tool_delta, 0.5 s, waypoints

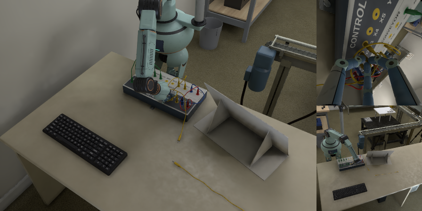R 60 1052 1109, 51 70 50, 50 -71 49, 8, tips 0 -19 147, 9 0 143, -7 -2 143. Base. Camera 1147, 0 71 70, 100 0 0

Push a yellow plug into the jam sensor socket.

R500503495499500501516t500503499i506510504m487517506
